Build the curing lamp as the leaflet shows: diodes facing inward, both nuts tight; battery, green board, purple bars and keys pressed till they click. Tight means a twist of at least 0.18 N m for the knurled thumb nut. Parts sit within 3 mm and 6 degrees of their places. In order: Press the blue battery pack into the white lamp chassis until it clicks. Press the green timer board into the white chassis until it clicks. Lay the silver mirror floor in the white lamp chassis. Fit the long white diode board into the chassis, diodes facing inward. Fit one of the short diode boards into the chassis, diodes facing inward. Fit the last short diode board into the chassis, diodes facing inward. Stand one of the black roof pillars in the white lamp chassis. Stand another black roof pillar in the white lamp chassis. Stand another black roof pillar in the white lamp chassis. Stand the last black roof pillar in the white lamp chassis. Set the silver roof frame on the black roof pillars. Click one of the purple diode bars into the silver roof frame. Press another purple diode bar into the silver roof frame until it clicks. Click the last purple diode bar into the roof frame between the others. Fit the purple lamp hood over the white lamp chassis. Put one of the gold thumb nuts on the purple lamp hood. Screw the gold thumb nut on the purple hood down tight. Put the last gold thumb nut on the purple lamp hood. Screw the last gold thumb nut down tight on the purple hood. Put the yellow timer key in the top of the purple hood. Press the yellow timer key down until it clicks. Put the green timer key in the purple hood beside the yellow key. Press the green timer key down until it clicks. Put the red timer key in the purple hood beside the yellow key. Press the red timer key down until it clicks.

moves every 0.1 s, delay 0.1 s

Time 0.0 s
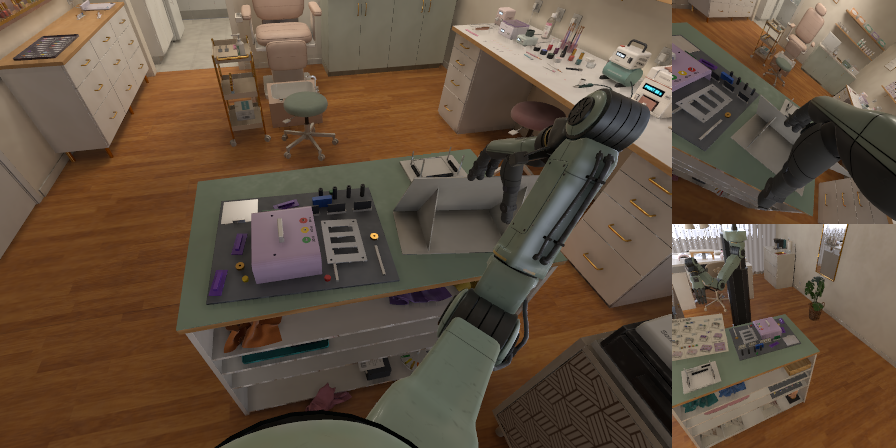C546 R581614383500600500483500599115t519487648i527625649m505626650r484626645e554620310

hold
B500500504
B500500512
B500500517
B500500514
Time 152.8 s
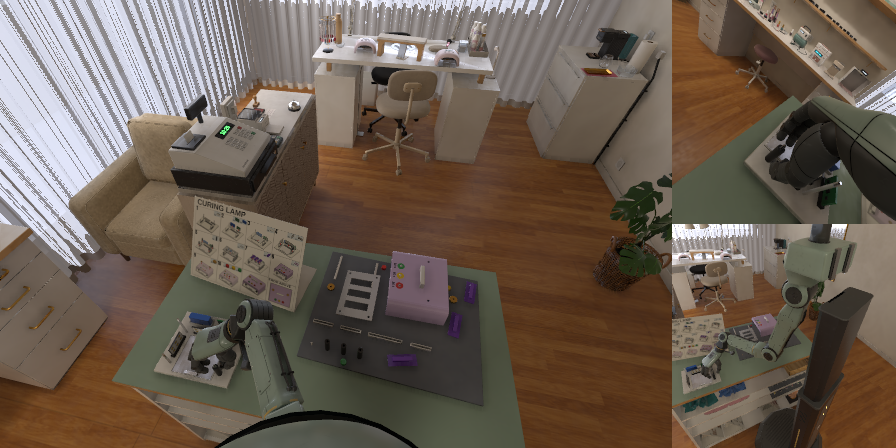C546 R416731337492600496401491494040t520527648i531586650m508586649r487549580e486666269

R501485500
R501478500
R505477501
R514482503
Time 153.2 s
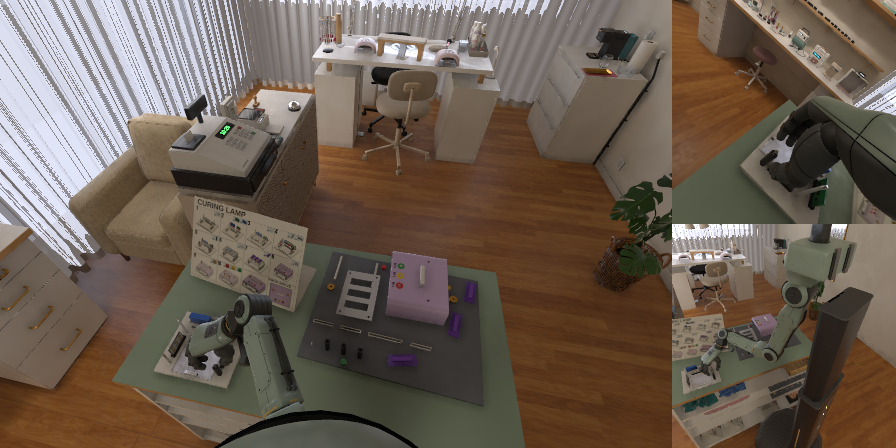C546 R417723338492600496401491494040t520527648i531586650m508586649r487549580e487666268

R526486506
R537489509500500500500
R546491511
R553493513500500499500
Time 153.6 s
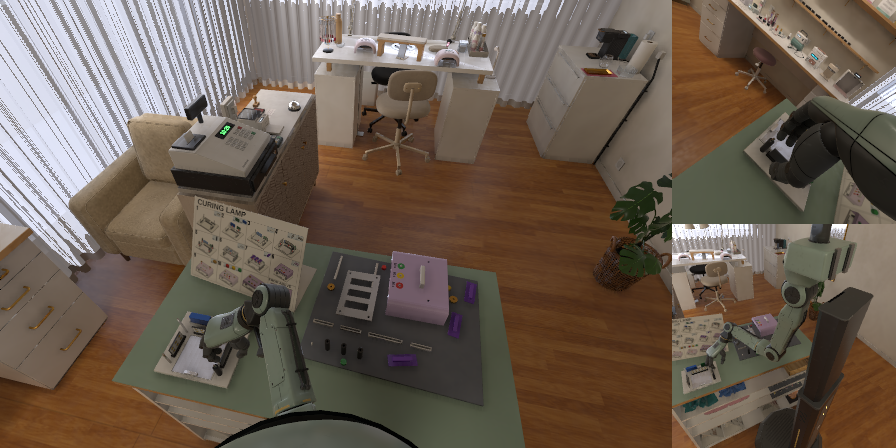C546 R433718341491600497401491494040t520527648i531586650m508586649r487549580e491667267

R557496513
R558498514501500498500
R558499514
R558500514
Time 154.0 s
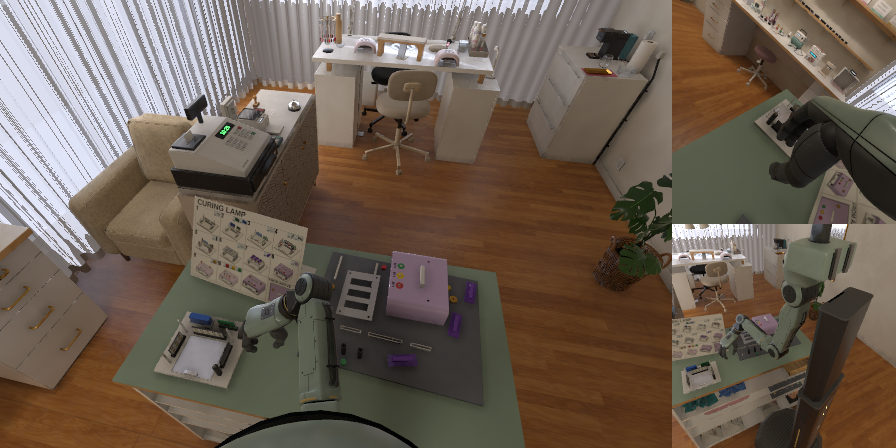C546 R458716347492600498401492494040t520527648i531586650m508586649r487549580e497666270

R557503514500500498500
R555505513501500498500
R550506512
R543507510
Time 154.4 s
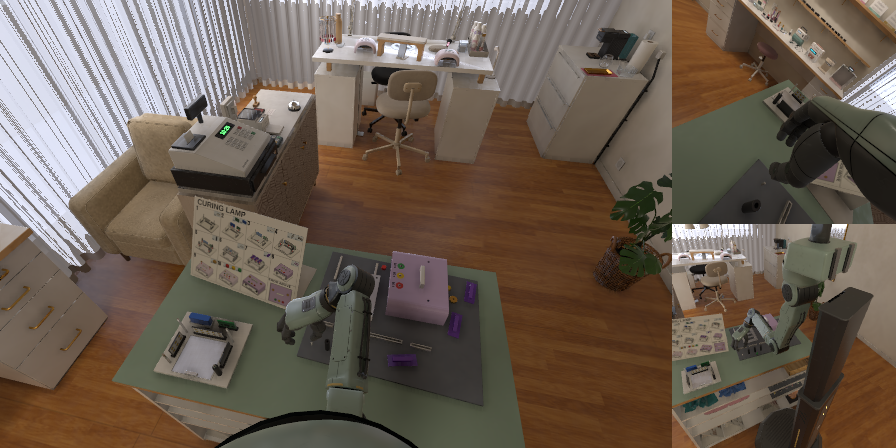C546 R482718353492600499400492495040t520527648i531586650m508586649r487549580e503664275

R534509508500499498500
R525511506
R515511504
R507511502
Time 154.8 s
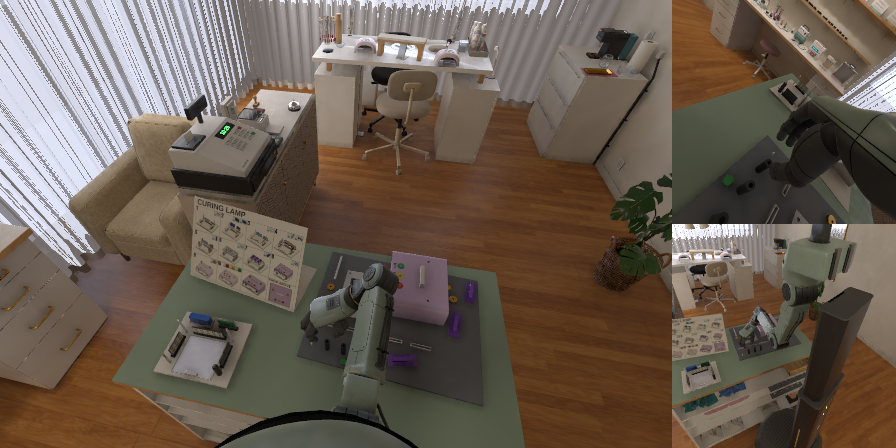C546 R494723356493600499400493494040t520527648i531585650m508586649r487549580e507662280

R501508501
hold
R500500500
hold
